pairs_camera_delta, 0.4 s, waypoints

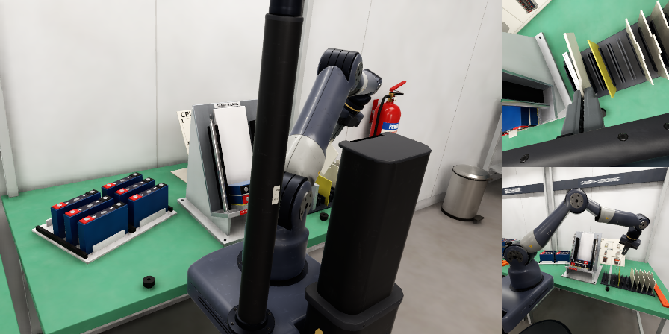R 276 -102 1423, -43 75 50, 83 12 54, 2. Base. Camera 704, 8 -91 -40

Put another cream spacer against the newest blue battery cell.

position x=-33 y=+14 z=-75 rotation rx=+3.3 ry=+5.4 rz=+27.2 grip=-2
